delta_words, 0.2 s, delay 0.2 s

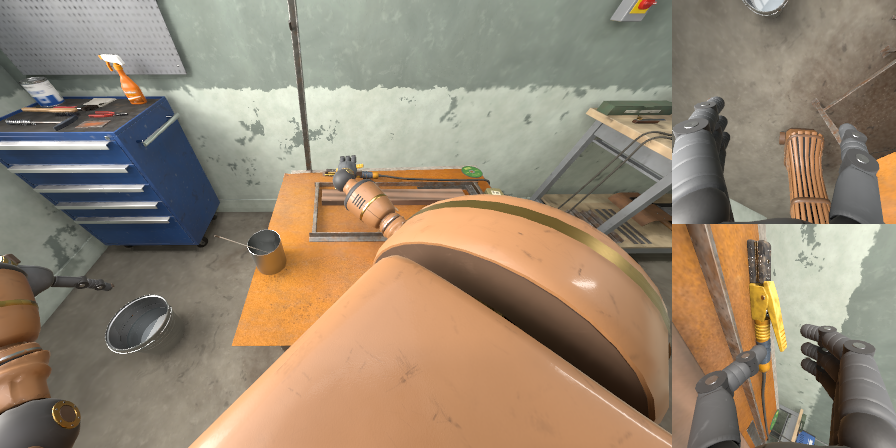R 60 559 831, 14 41 90, -9 -90 42, 40, tips 0 -30 145, 23 27 146, 0 28 146, -23 27 146. L -628 519 207, 0 100 0, 70 0 71, 126, tips 0 76 145, 23 -74 147, 0 -74 147, -23 -74 147. Camera 663, 0 74 67, 100 0 0

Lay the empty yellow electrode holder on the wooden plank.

R right 27 up 3 away 16 tipaway 4 tipright 6 close 1t500500500i500500500m500500500r500500500 L right 0
